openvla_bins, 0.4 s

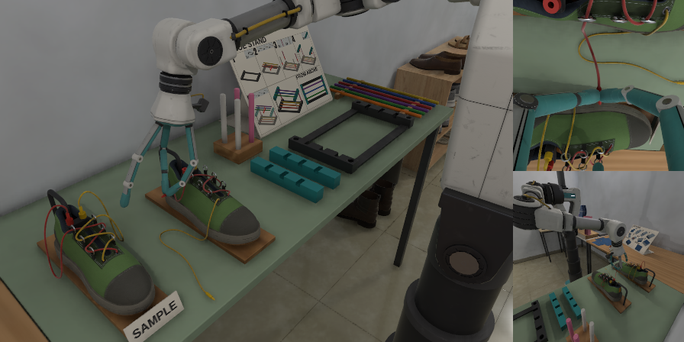R -184 38 830, -16 93 34, 41 38 -83, 61, tips 0 -4 199, 4 4 199, -87 50 198. Camera 1419, 1 -84 -54

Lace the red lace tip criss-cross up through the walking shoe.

123 109 102 97 109 139 86 128 128 128 128 128 128 128 128 128
